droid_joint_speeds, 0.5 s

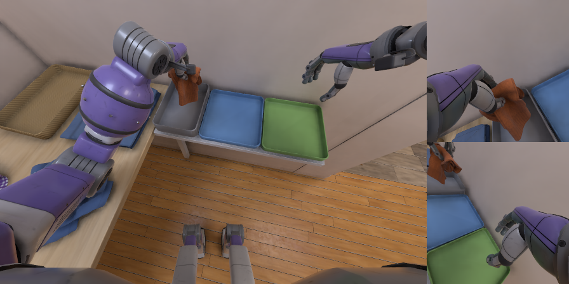R joints 52 69 -18 123 68 -74 20, 464 -279 1003, 0 0 -100, 94 34 0, 55, tips 15 12 124, 21 82 125, 4 82 125, -13 83 122. L joints 58 21 -31 117 13 -88 32, 555 93 969, 23 -3 -97, -97 11 -23, 10, tips 20 -42 122, 20 -68 125, 4 -66 124, -12 -61 121. Torso joints 440. Base. Head 0 63. Camera 146 0 1303, 45 0 -89, 0 -100 0

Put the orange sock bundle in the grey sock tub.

[0.00, 0.00, 0.00, 0.00, 0.00, 0.00, 0.00, 0.43, 0.000, 0.000, 0.000, 0.000, 0.000, 0.000, 0.000, 0.000, 0.000, 0.000, 0.000, 0.000, -0.01, -0.03, -0.02, -0.31, -0.01, 0.28, -0.06, 1.00, 0.000, 0.000, 0.000, 0.000, 0.000, 0.000, 0.000, 0.000, 0.000, 0.000, 0.000, 0.000, 0.000, 0.000, 0.000, 0.000, 0.00, 0.00]
